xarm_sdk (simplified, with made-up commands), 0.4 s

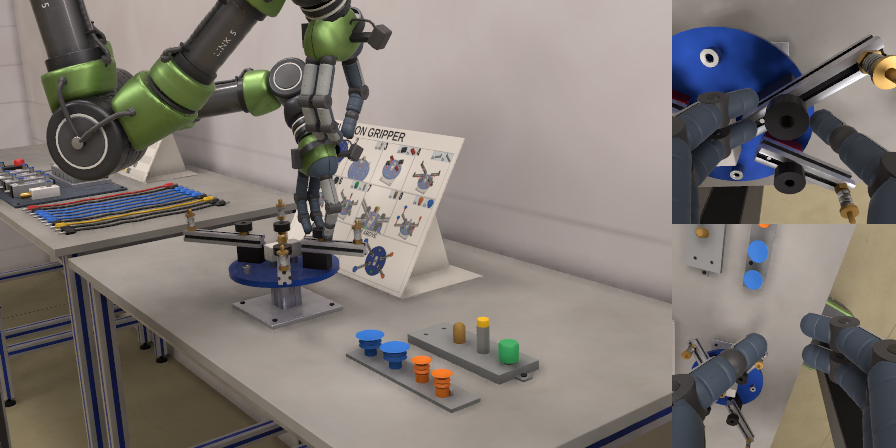R 424 -348 346, 0 1 -100, -82 -57 0, 23, tips 0 -20 145, 12 20 147, -12 20 146. L 473 -90 151, 0 1 -100, 12 -99 -1, 35, tips 0 27 146, 12 -25 147, -12 -26 147. Base. Camera 76 -1347 490, 31 92 -25, 94 -33 -5
right.set_servo_cartesian([423.5, -347.9, 345.7, -179.9, 0.3, -55.3])
right.set_gripper_position(154)
right.move_thumb(0.0, -20.4, 145.1)
right.move_index(11.5, 19.5, 146.8)
right.move_middle(-11.5, 19.6, 146.5)
left.set_servo_cartesian([473.5, -90.5, 151.1, -179.6, 0.1, 6.8])
left.set_gripper_position(237)
left.move_thumb(0.0, 26.7, 145.8)
left.move_index(11.5, -25.4, 146.7)
left.move_middle(-11.5, -25.7, 146.9)
base.move(0.0, 0.0, 0.0)

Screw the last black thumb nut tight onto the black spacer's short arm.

right.set_servo_cartesian([423.4, -347.7, 345.8, -179.9, 0.3, -55.3])
right.set_gripper_position(156)
right.move_thumb(0.0, -20.6, 145.2)
right.move_index(11.5, 20.0, 146.7)
right.move_middle(-11.5, 19.3, 146.9)
left.set_servo_cartesian([473.2, -93.5, 149.1, -179.8, -0.2, 35.7])
left.set_gripper_position(160)
left.move_thumb(0.0, 21.2, 145.8)
left.move_index(11.5, -20.9, 146.7)
left.move_middle(-11.5, -20.2, 146.9)
base.move(-0.1, -0.1, 0.0)
